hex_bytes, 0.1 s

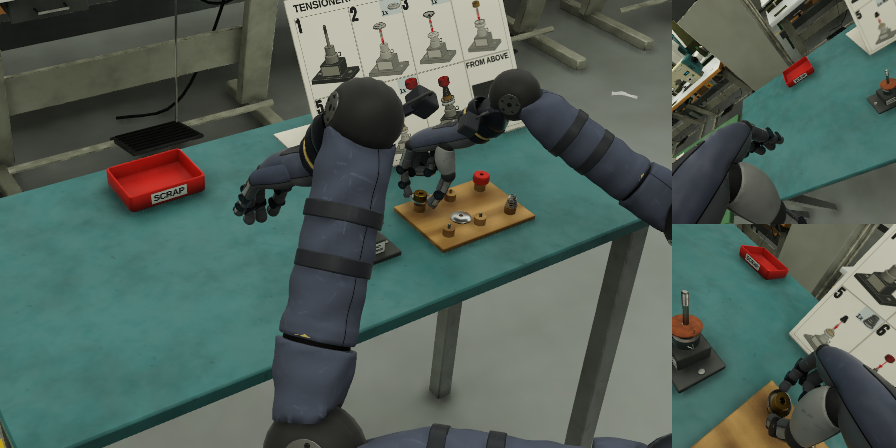R 152 815 1234, -12 98 -13, -83 -3 56, 17, tips 15 25 124, 15 69 125, 6 45 64, -10 43 57, -22 42 52. L -22 624 865, 0 100 0, 67 0 -74, 96, tips 15 12 123, 21 -106 124, 4 -106 125, -13 -107 122, -28 -104 102. Base. Camera 852, 1 58 82, 100 -3 0

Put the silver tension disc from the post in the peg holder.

7F1800810800800800FC4800800800800800800800800800800800800800800800800800800800800800000800800800800800800800800800800800800800800800800800800
